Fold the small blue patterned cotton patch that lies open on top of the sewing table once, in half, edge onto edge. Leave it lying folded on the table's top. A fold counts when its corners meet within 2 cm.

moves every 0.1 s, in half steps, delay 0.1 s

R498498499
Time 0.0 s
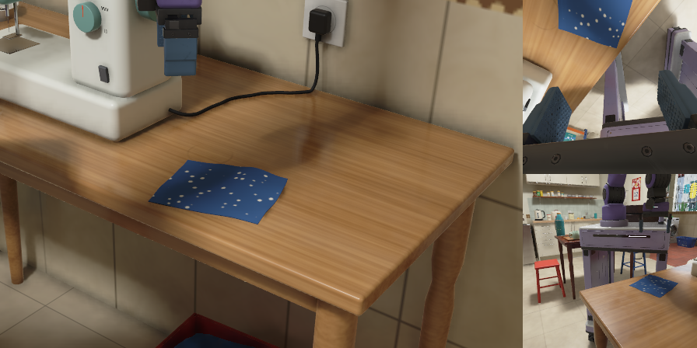C528 R476601514500600500517500401094e443457481

R502510497500490500500
R509526492500474500500
R511536489500466500500
R511540489500462500500
R513540490501462498500
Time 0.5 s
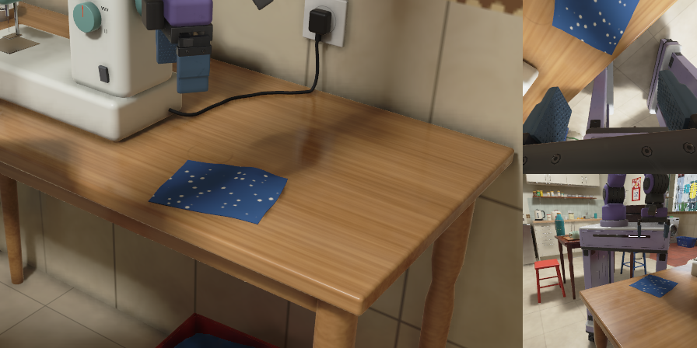C528 R478607512500600499536500407094e449461482

R514540488501462498500
R511538489500464500500
R513538490500464500500
R513538490500462500500
R514540488500462500500
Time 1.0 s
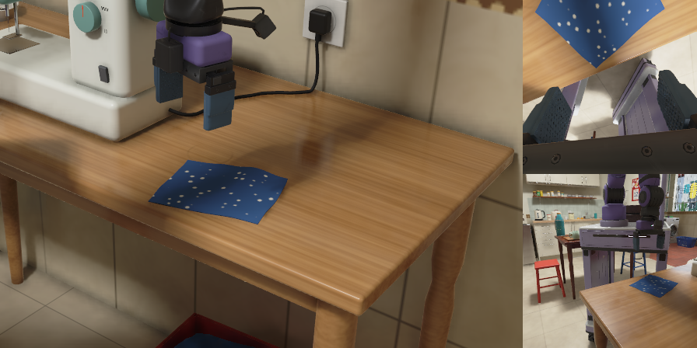C528 R482619509500600500567500426094e460469484

R511538489500464500500
R511538489500464500500
R513538490501462498500
R514540488501462498500
R514538488500464500500
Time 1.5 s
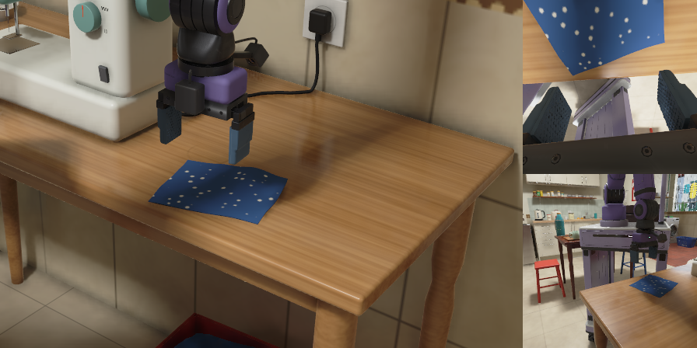C528 R486630506500600500589500454094e469478485

R513538490500464500500
R509528492500472500500
hold
hold
R497498500
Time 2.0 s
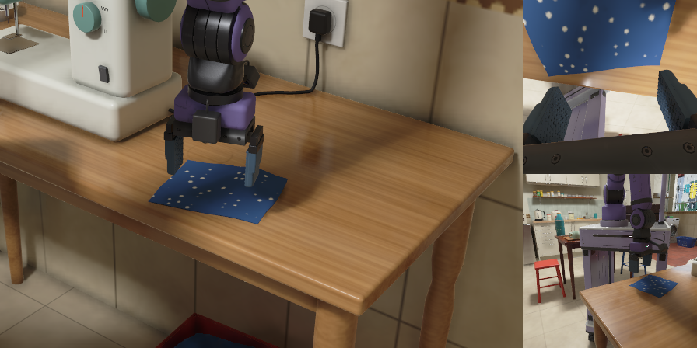C528 R489637504500600500597500476094e476486486

hold
R500508516
R505524542
R507536559
R508538565
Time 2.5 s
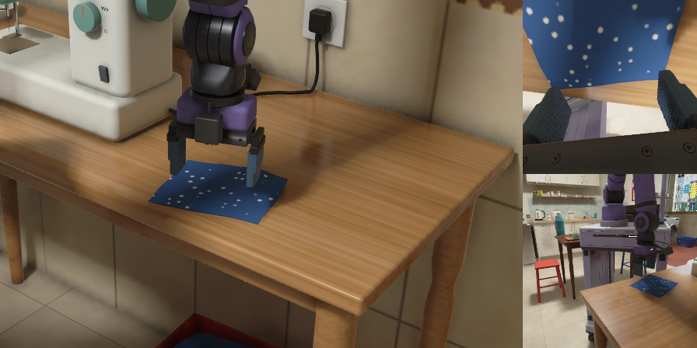C528 R490642512500600500597500476094e476491491

R506538551500502500500
R502538527
R500532510
R499522502501500498500
R498514499
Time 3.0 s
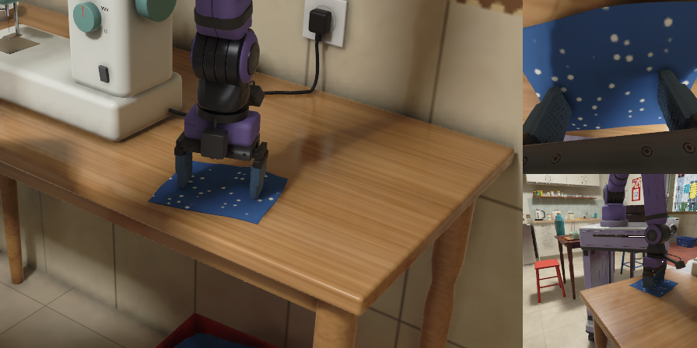C528 R491651520500600500597500475094e478500497

R497514500
R498516499
hold
hold
hold
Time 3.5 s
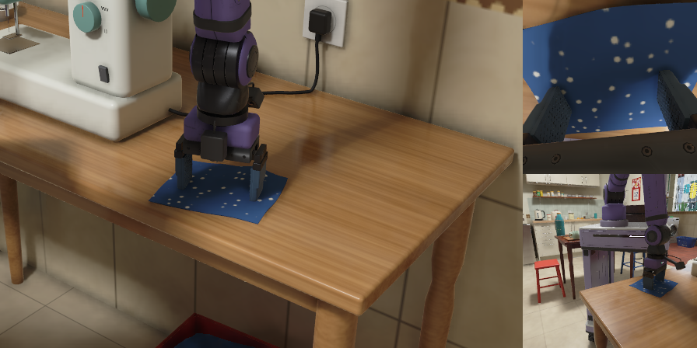C528 R491652520500600500597500475094e477501498

hold
R498512499500500500490
R498508499500500500490
R498506499500500500490
R497506498500500500490
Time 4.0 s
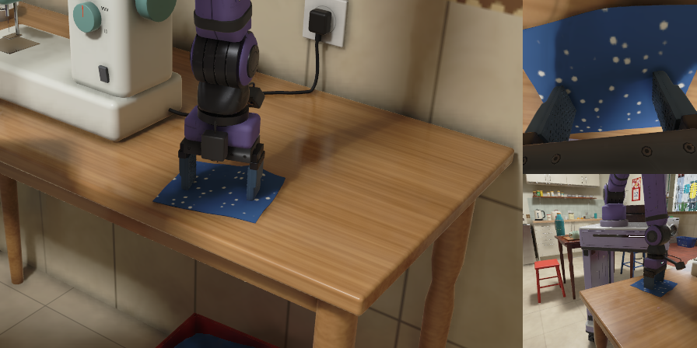C528 R492652520500600500597500475082e477501498

R497504498500500500490
R497504498500500500490
R498502499500500500490
R498500499500500500490
R498492499500500500490
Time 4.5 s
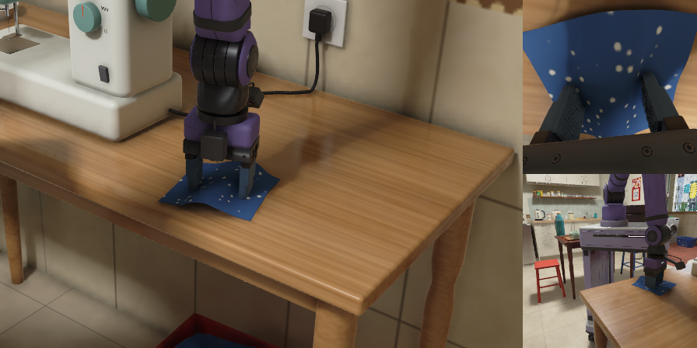C528 R491651520500600500597500475055e477501498

R498482499500500500490
R498476499500500500490
R498478499500500500490
R498482499500500500490
R498486499500500500490
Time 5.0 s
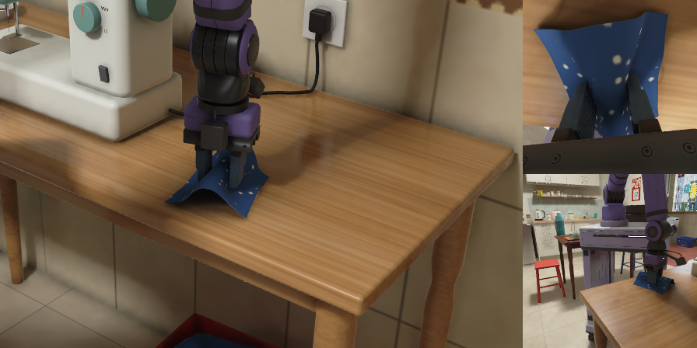C528 R491647520500600500597500475033e477497496

R498492499500500500490
R498494499500500500490
R498494499500500500490
R498494499500500500492
R498496499500500500493
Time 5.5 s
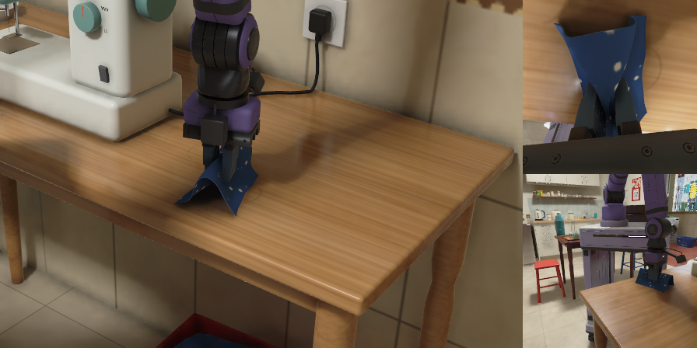C528 R491646520500600500597500475005e476495495

hold
R500498500501500498495
hold
R498498499500500500500
hold
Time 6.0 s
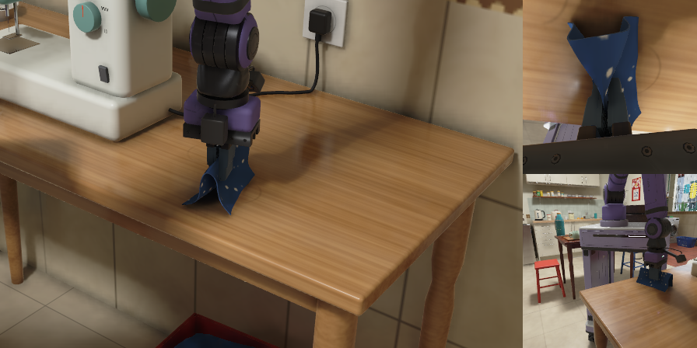C528 R491645520500600500597500475002e476495495

R498498499500500500540
R498498499500500500540
R498496499500500500540
R499494502500500500540
R499496502500500500540
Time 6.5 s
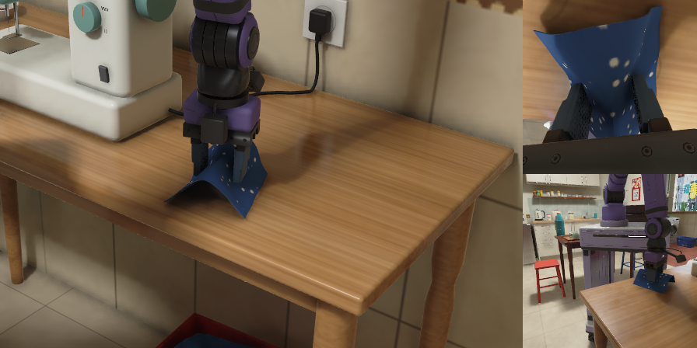C528 R491645520500600500597500475056e476495495

R500498503500500500527
R503498510
R508498542
R515498568
R510498551
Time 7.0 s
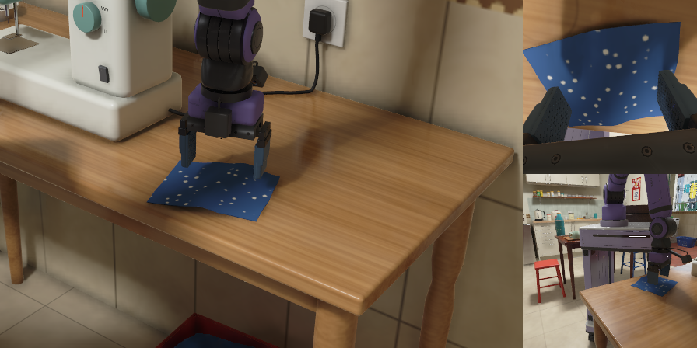C528 R493645526500600500597500475094e476496495

R502498517
hold
R498498499
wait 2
R498496499
R497496498
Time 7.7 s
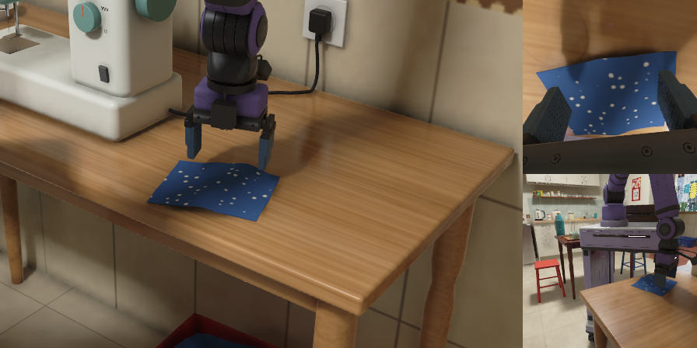C528 R494645531500600500597500475094e476498497

hold
hold
hold
R485502470500494500500
R472508445500490500500
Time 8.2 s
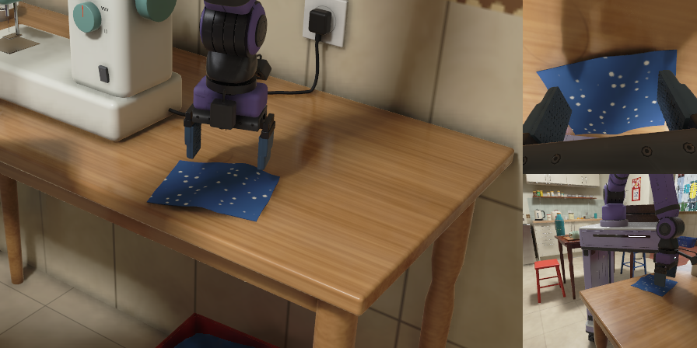C528 R493645528500600500597500477094e476497497

R478516450501492498500
R488524467
R494526482500500500500
R497522495
R498516499
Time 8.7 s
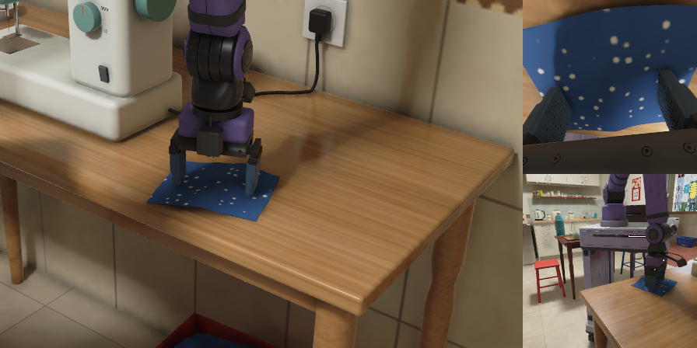C528 R489651520500600500598500480094e476499498

R498510499500500500486
hold
R498506499500500500490
R498504499500500500490
R498504499500500500490
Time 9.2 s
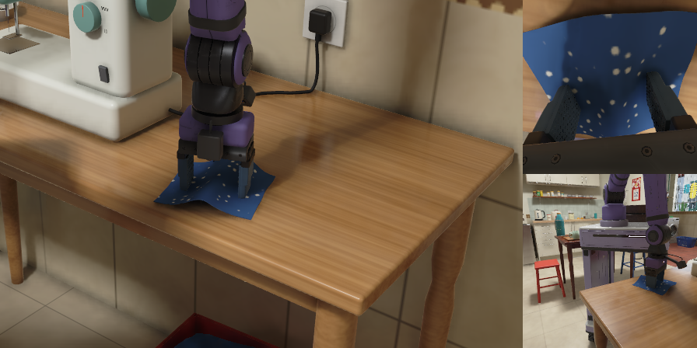C528 R490651520500600500598500480070e476500499

R498502499500500500490
R497502498500500500490
R498500499500500500490
R498500499500500500490
R498498499500500500490
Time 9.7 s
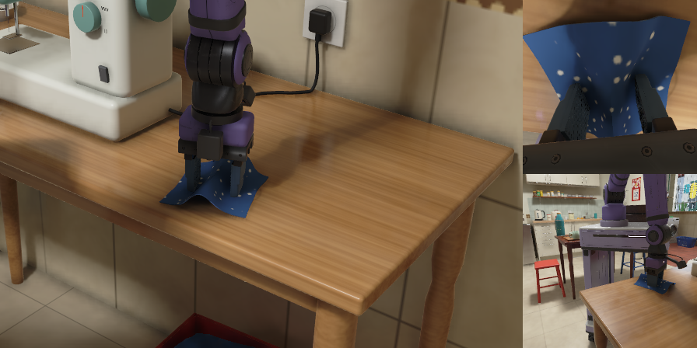C528 R490651520500600500598500480043e476500499

R498496499500500500490
R498490499500500500490
R498482499500500500490
R498480499500500500490
R498480499500500500490
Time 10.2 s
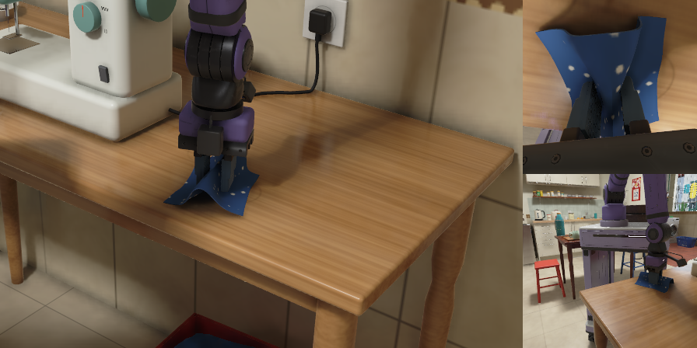C528 R490649520500600500598500480021e476499498

R499486502500500500490
R499492502500500500493
R498496499500500500494
R498496499
R498496499
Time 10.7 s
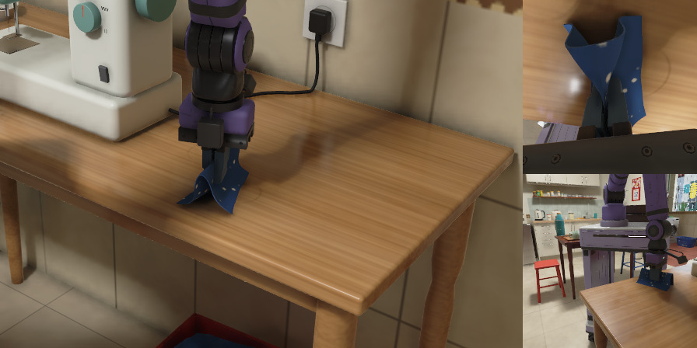C528 R490647520500600500598500480003e476496496

hold
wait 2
R498498499501500498540
R498496499501500498540
R497494500500500500540
R499494502500500500540
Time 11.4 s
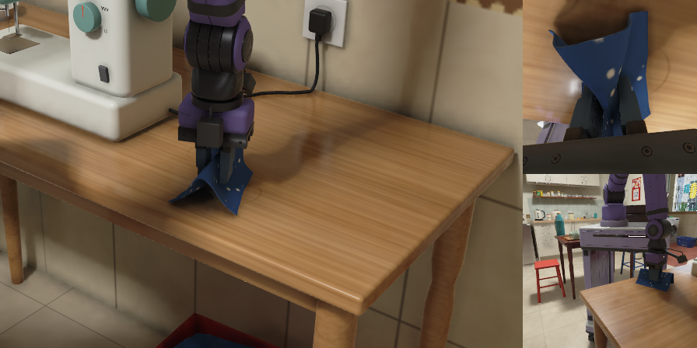C528 R490646520500600500598500480030e475496496

R500492503500500500540
R501488511500500500525
R508490542
R512496568
R508498552
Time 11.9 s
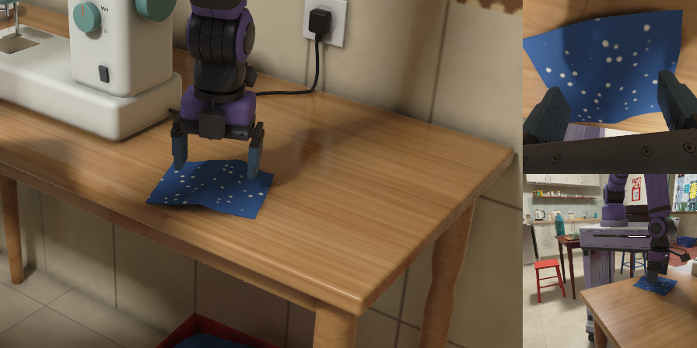C528 R491645525500600500598500480094e475495496

hold
R500498500
hold
hold
hold
R490504500500498500494
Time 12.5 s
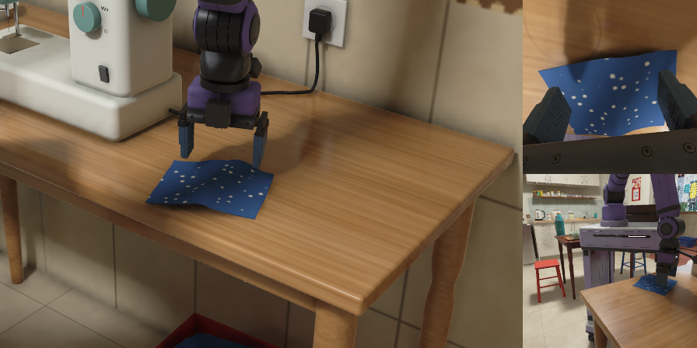C528 R492645531500600500598500480094e475497498

R483510502500494500500
R486518502
R494524501
R498524499
R498520499
